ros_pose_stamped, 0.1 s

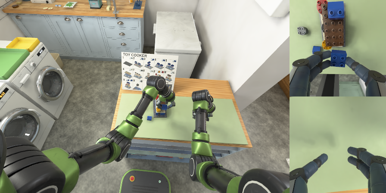R 522 -329 76, 0 0 -100, 4 100 0, 42, tips 0 -30 145, 12 29 146, -12 29 146. L 535 -82 151, 0 0 -100, -5 -100 0, 28, tips 0 24 145, 12 -21 147, -12 -21 146. Base. Camera 105 5 884, 56 5 -83, 9 -100 0
right_pose: {position: {x: 0.5221, y: -0.3289, z: 0.0761}, orientation: {x: -0.021, y: -1.000, z: 0.000, w: 0.001}}
right_gripper: {position: 0.0423}
right_thumb: {thumb_x: 0.0000, thumb_y: -0.0304, thumb_z: 0.1453}
right_index: {index_x: 0.0115, index_y: 0.0293, index_z: 0.1463}
right_middle: {middle_x: -0.0115, middle_y: 0.0288, middle_z: 0.1465}
left_pose: {position: {x: 0.5346, y: -0.0821, z: 0.1515}, orientation: {x: -1.000, y: 0.026, z: -0.002, w: 0.001}}
left_gripper: {position: 0.0277}
left_thumb: {thumb_x: 0.0000, thumb_y: 0.0236, thumb_z: 0.1452}
left_index: {index_x: 0.0115, index_y: -0.0211, index_z: 0.1468}
left_middle: {middle_x: -0.0115, middle_y: -0.0212, middle_z: 0.1463}
base: {forward: 0.0000, left: 0.0000, turn_left: 0.000}

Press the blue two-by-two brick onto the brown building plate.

right_pose: {position: {x: 0.5221, y: -0.3288, z: 0.0761}, orientation: {x: -0.021, y: -1.000, z: 0.000, w: 0.001}}
right_gripper: {position: 0.0422}
right_thumb: {thumb_x: 0.0000, thumb_y: -0.0304, thumb_z: 0.1452}
right_index: {index_x: 0.0115, index_y: 0.0294, index_z: 0.1462}
right_middle: {middle_x: -0.0115, middle_y: 0.0291, middle_z: 0.1463}
left_pose: {position: {x: 0.5831, y: -0.0785, z: 0.1459}, orientation: {x: -0.999, y: -0.031, z: -0.010, w: 0.003}}
left_gripper: {position: 0.0127}
left_thumb: {thumb_x: 0.0000, thumb_y: 0.0174, thumb_z: 0.1436}
left_index: {index_x: 0.0115, index_y: -0.0160, index_z: 0.1450}
left_middle: {middle_x: -0.0115, middle_y: -0.0167, middle_z: 0.1450}
base: {forward: -0.0001, left: 0.0000, turn_left: 0.000}
